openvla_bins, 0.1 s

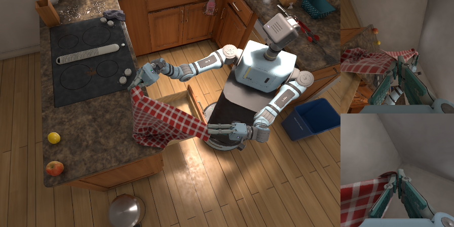R -139 -103 725, -35 56 -75, -60 -75 -28, 2. L 182 72 830, -100 -8 -3, 7 -50 -86, 2. Camera 1970, 0 -44 -90

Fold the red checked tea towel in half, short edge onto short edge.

125 134 141 137 130 133 0 128 129 131 130 129 127 1
